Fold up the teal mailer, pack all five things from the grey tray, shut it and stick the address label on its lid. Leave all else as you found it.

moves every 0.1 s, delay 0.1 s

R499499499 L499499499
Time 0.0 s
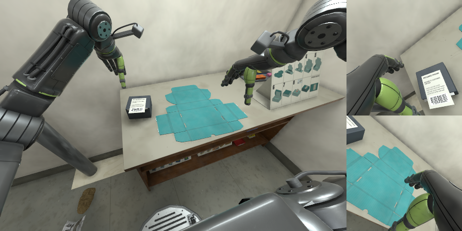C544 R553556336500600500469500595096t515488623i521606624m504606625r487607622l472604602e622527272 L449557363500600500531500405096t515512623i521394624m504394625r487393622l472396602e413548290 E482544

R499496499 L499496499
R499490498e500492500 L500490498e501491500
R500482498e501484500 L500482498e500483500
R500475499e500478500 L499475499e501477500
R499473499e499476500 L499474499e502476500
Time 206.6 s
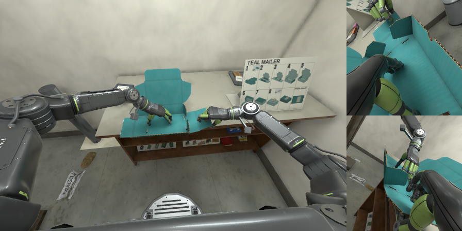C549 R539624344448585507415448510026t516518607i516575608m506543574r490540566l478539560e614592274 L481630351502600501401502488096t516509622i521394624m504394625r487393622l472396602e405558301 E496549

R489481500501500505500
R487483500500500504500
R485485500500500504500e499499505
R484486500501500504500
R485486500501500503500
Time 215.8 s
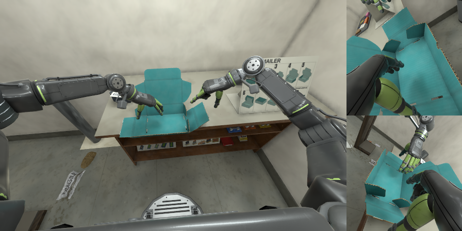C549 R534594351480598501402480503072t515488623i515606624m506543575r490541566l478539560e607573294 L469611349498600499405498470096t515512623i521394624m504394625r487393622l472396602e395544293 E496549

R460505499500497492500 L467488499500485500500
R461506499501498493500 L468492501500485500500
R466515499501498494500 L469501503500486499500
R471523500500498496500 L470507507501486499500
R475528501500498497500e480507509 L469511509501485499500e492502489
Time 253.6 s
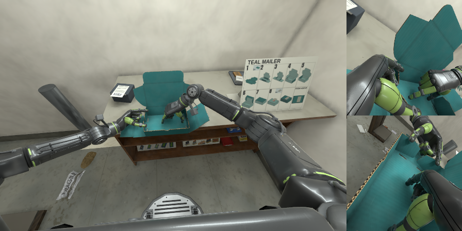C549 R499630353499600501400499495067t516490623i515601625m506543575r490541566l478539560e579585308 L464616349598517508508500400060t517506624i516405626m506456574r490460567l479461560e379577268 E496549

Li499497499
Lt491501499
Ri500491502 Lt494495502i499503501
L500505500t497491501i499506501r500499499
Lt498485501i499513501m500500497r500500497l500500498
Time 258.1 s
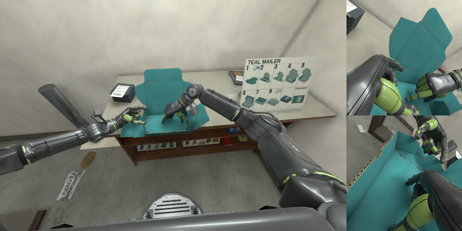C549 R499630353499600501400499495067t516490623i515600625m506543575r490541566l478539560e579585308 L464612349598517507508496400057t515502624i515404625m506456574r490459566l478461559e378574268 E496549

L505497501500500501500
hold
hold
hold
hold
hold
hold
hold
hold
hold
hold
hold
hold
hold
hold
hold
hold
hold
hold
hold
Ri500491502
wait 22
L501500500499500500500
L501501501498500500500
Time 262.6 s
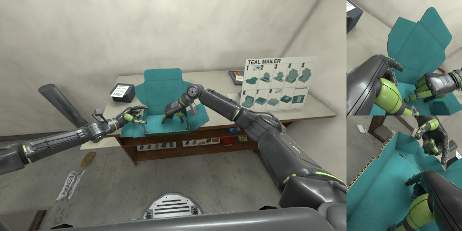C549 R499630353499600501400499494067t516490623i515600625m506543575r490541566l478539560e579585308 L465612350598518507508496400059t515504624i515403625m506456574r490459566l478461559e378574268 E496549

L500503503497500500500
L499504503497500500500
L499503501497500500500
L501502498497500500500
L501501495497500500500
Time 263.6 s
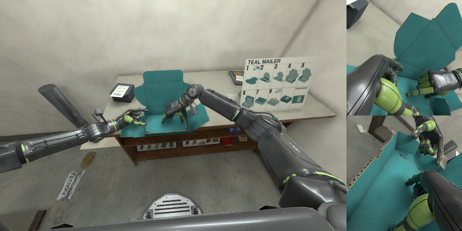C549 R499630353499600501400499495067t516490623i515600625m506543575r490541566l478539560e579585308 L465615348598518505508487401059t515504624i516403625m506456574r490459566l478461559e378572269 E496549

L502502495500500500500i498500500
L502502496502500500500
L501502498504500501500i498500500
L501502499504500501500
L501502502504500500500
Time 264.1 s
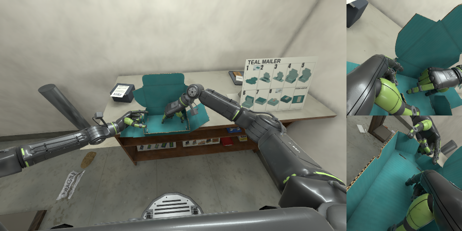C549 R499630353499600501400499495067t516490623i516600625m506543575r490541566l478539560e579585308 L465616346598518506508490401059t515504624i515403626m506456574r490459566l478461559e377574267 E496549

Ri500491502 L501503504505500500500
L500504504505500500500i499499500
L500505504504500501500t497500501
L501506503503500501500
L501506502502500501500t494500500i498498499
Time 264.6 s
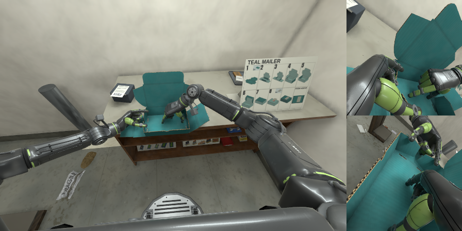C549 R499630353499600501400499495067t516490623i515600625m506543575r490541566l478539560e579585308 L465617348598518508508499400059t519504625i516404626m506456574r490459566l478461559e378577267 E496549

Lt494499500i498498500
Ri501491502 Lt495493501i499505501m500500498r500500499l501500499
Lt496486501i500514501m500500497r500500497l501500497
Lt497480501i500520501m500500497
L501504500500500500500t497484500i500515500m500500497r500500497l501500497
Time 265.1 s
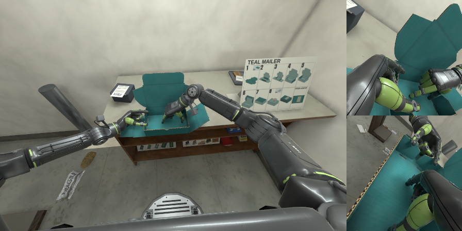C549 R499630353499600501400499495067t516490623i515600625m506543575r490541566l478539560e579585308 L465617349598518508508500400043t519493626i516414628m506456572r490459564l479461558e379578267 E496549

Lt497494499i499505499m500500497r500500497l501500498
Lt497503499i499496499m500500497l500500498
Lt496509500i499490500m500500497r500500497l500500498
Lt496512500i499488500m500500497l500500498
Lt497511499i499490499m500500497r500499498l500499498
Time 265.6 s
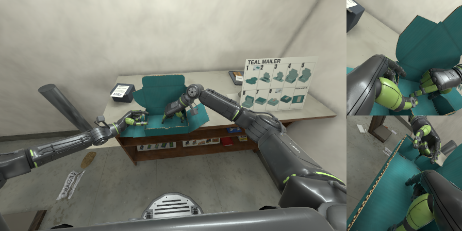C549 R499630353499600501400499495067t516490623i515600625m506543575r490541566l478539560e579585308 L465618349598517508508501400036t519488626i516418627m506456567r490460560l479461554e379578267 E496549

Lt497509499i499492499l500499499
L500503499t496508499i499493499m500500501r500499500l500499500
Lt495507499i498493499m500500502r500500502l500500502
Lt495506499m500500503r500500503
Li498496499m500500503l500501503
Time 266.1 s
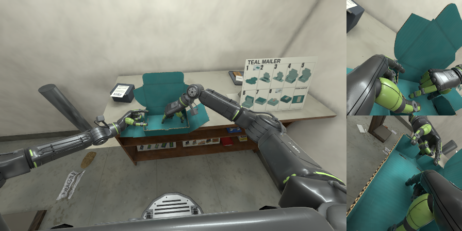C549 R499630353499600501400499495067t516490623i515600625m506543575r490541566l478539560e579585308 L465617349598517508508501400050t520497626i517408627m506456567r490459560l479460554e379578267 E496549

Lm500500503r500500502
Lt495504499i498497499m500500503r500500502l500500502
Lr500501502
Ll500500501
Lm500500501r500500501
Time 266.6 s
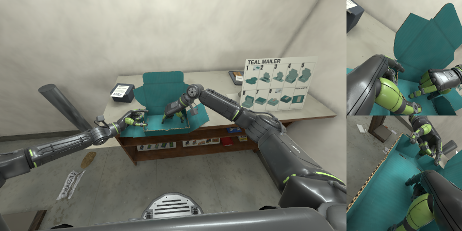C549 R499630353499600501400499495067t516490623i515600625m506543575r490541566l478539560e579585308 L465617349598517508508501400053t520500625i517406626m506456571r490460563l478460557e379578267 E496549

Ll501500501
Li498497500r500500501
Lm500500501
hold
Li498499499
Lt494501500i498501500
Lm500500499r500500499
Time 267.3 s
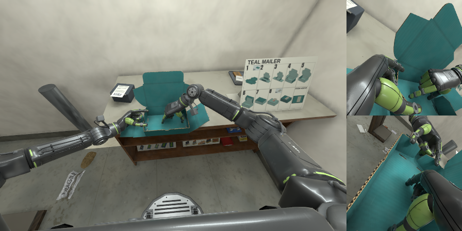C549 R499630353499600501400499495067t516490623i515600625m506543575r490541566l478539560e579585308 L465617349598517508508501400054t520500625i517405626m506456573r491460564l479460558e379578267 E496549

Lt495501500l500500499
Lt495500500i498501500m500500498
Lt495495500i499505500m500500497r499499498l500500498
Lt495493500i499507500m500500497r500500497l500500498
Lt495495500m500500497r500500497l500500498
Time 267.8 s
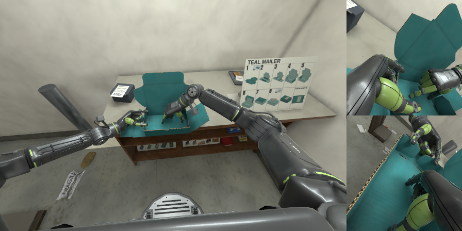C549 R499630353499600501400499495067t516490623i515600625m506543575r490541566l478539560e579585308 L465617349598517508508501400048t520496626i517410627m506456570r490459562l479460556e379578267 E496549

Lt495501500i498499500m500500497r500500497l500500498
Lt495505499i498495499m500500497l500499498
Ri501491502 Lt495506499i498494499r500499498
Lt495506499i498494499m500500501r500499500
Lt495505499m500500502r500500501l500500501
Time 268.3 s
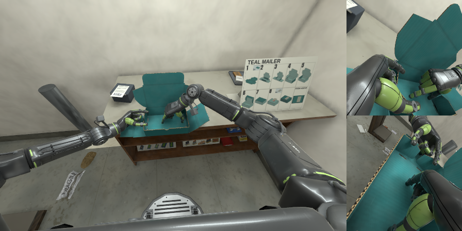C549 R499630353499600501400499495067t516490623i515600625m506543575r490541566l478539560e579585308 L465617349598517508508501400048t520496625i517410627m506456566r490459559l479459553e379578267 E496549

Lt495505499i498496499m500500503r500500503l500501502
Lm500500503l500501503
Lt495504500i498496499r500500502
Lm500500502r500500502
Lm500500502l501500501
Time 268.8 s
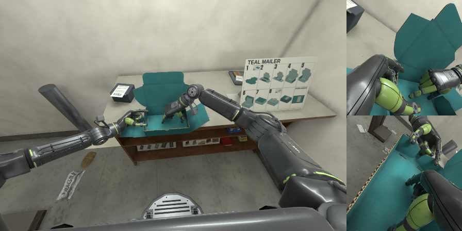C549 R499630353499600501400499495067t516490623i515600625m506543575r490541566l478539560e579585308 L465617349598517508508501400053t520499625i517407626m506456570r490459562l478460556e379578267 E496549

Lt495503499l501500501
Lr500501501
Lm500500501l500500501
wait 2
Lr500500501
hold
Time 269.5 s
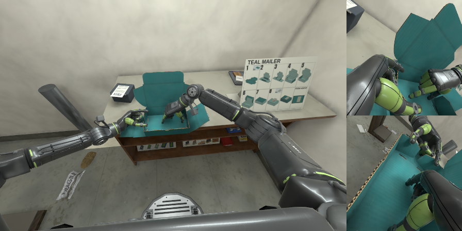C549 R499630353499600501400499495067t516490623i515600625m506543575r490541566l478539560e579585308 L465617349598517508508501400054t520500625i517406626m506456572r490460565l479460558e379578267 E496549

hold
hold
hold
hold
Lm500500501
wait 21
R503500497
R504490496
R503478497500499499500t501499500
R502468498500498499500t498496500i500505499
R502464496t497496500i499512497 L500503498
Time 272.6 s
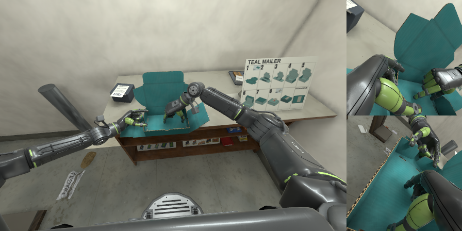C549 R500625351500600500400500494060t518492623i516592627m506543575r490541566l478539560e580583308 L465617349598517508508501400055t521501625i517406626m506456573r490460565l479460558e379578267 E496549

R503464494499499500500i499512497
R511469495499499503500 L501504499
R520475497499499506500i500503499
R528479499499500508500
R532481500499500509500 L501503499
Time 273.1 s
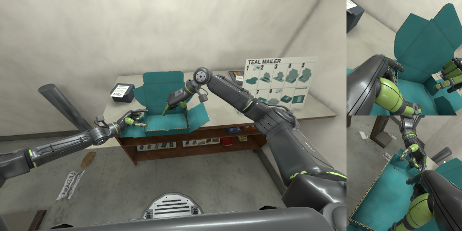C549 R504608349496600500400496492071t515488623i515605624m506543575r490541566l478539560e586577308 L465617348598517508508501400055t520501625i517406626m506456573r490460565l479460558e379578267 E496549

R533483499499500510500e527499485
R531485498499500510500 L501504499
R525488499499500508500
R517493500499500506500 L500504499
R508496501
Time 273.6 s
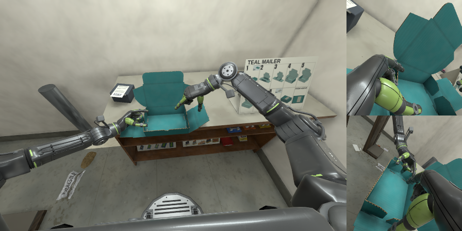C549 R519600349479598498402479492071t515488623i515606624m506543575r490541566l478539560e598578300 L465617349598517508508501400055t520501625i517406626m506456573r490460565l479460558e379578267 E496549

hold
hold
hold
R500499499
hold
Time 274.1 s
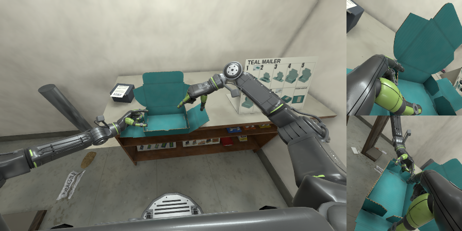C549 R521599349477597498403477493071t515488623i515606624m506543575r490541566l478539560e600578299 L465617349598517508508501400055t520501625i517406626m506456573r490460565l479460558e379578267 E496549

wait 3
Ri502500500m500501513r500499505l501499501
Ri504500500m499513534r499503529l501498516
Ri505500500m498543546r497530551l499512540
Rm499554534r495556547l493546545
Rm499545515r497560524l492565524
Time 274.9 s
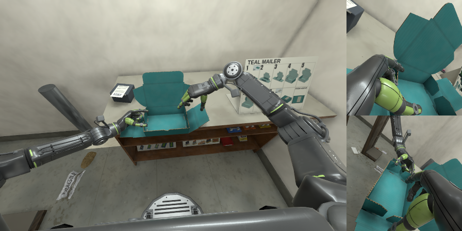C549 R521599349477597498403477493084t515488623i520605624m504569619r488555610l479542591e600578299 L465617349598517508508501400055t520501625i517406626m506456573r490460565l479460558e379578267 E496549

Rm500525502r501534504l495547503
Rm500511500r502514498l499522494
Rr501507499l500508496
hold
Rt500504501i500497501m500498500r500498500l500499500
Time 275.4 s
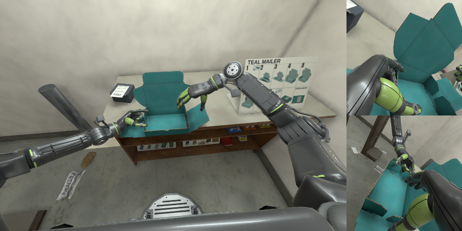C549 R521599349477597498403477493096t515488623i521605624m504606626r488606622l472603603e600578299 L465617349598517508508501400055t520501625i517406626m506456573r490460565l479460558e379578267 E496549

R507501500500500502500t500517502i500483502m500488500r500488500l500491504
R516502501499500506500t500516501r500488500l500493504
R527503502499500510500t500512500i500487500m500489499r500489500l500494503
R535503502499499512500t500509500i500490500m500489500r500488500l501486503
R539503502499499513500t500513500i500489500m500488500r500488500l501481503
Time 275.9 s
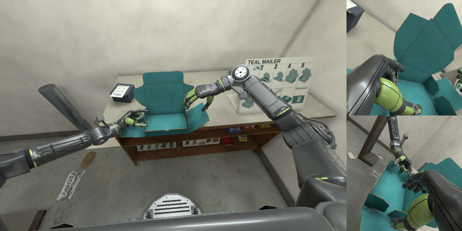C549 R529600350467594497406466493069t515505624i521587625m504592625r488592622l472594607e603580296 L465617349598517508508501400055t520501625i517406626m506456573r490460565l479460558e379578267 E496549

R538504503499500514500t500513500i500488500m500488500r500488500l500484501
R538505503499500514500t500510500i500494500m500488500r500488500l500495500e510505487
R537505503499500513500t500502500i500495500m500495500r500495500l500497500
R531511502499500512500t500502500m500495500r500495500
R522521501499500510500t500504499i500496499m500499499
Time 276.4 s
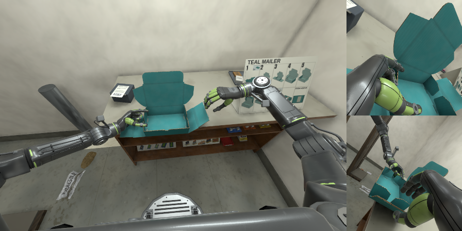C549 R549602352444582496418443493041t515519625i521574626m504576625r488576622l472576609e609584288 L464617349598517508508501400055t520501625i517406626m506456573r490460565l479460558e378578267 E496549

R515529501499499509500t500501500i500499500m500499500r500499500
R512533500499499509500t500506499i500496500m500498500r500499500
R509529500499500507500t499500500i500501500m500500501
R506521500500500505500t500499500m500498500
R502511500
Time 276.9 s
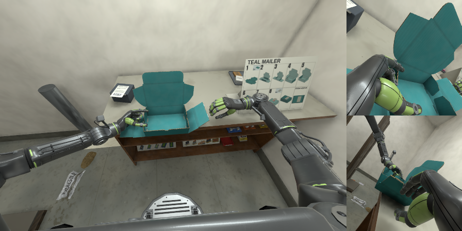C549 R556617352431572494428430494035t515523624i521571625m504574626r488573622l472575609e604591287 L464617349598517508508501400055t520501625i517406626m506456573r490460565l479460558e378578267 E496549

R500504500
hold
R500499499
hold
R497499499
R493499499
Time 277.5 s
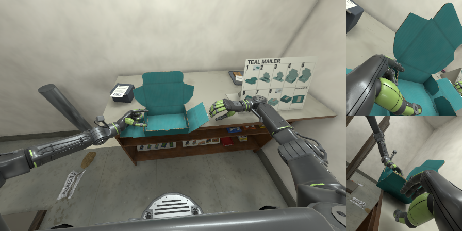C549 R556619353430571494429430493037t515521624i521573625m504573625r488573622l472575609e603592288 L464617349598517508508501400055t520501625i517406626m506456573r490460565l479460558e378578267 E496549

R489499499
R486499499
R485497498
R485495498e502501498
R486494498
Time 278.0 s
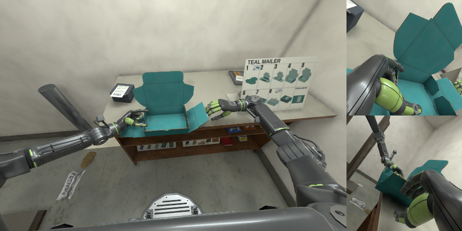C549 R550619352430571494429430493037t515521624i521573625m504573625r488573622l472575609e602594287 L464617349598517508508501400055t520501625i517406626m506456573r490460565l479460558e379578267 E496549

R486493497
R486493497
R486493498
R485492498
R485492498
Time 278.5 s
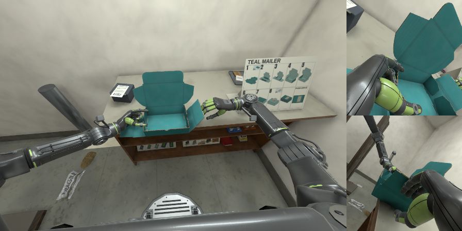C549 R542615351430571494429430493037t515521624i521573625m504572625r488573622l472575609e603594287 L464617349598517508508501400055t520501625i517406626m506456573r490460565l479460558e378578267 E496549

R486492498
R487492497
R486493497
R486494498
R485496499e498499502
